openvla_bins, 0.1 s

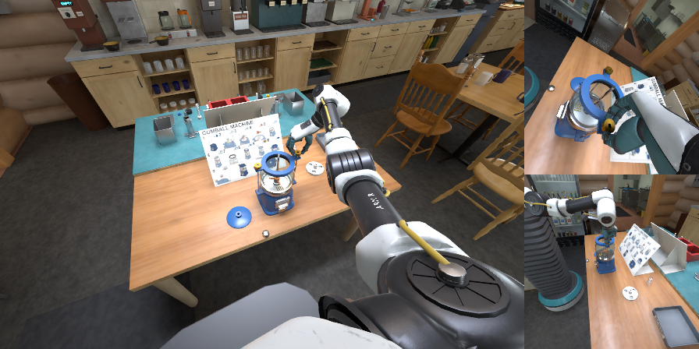R 147 -93 810, 0 67 74, -100 3 -2, 19, tips 15 30 124, 24 64 125, 7 63 124, -10 42 56, -22 42 51. Base. Head -25 48. Camera 838, 0 -67 -75

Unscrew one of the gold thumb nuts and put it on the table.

128 128 128 128 128 128 10 128 128 128 128 128 128 128 128 128 128 128 128 128 128 128 128 128 128 128 128
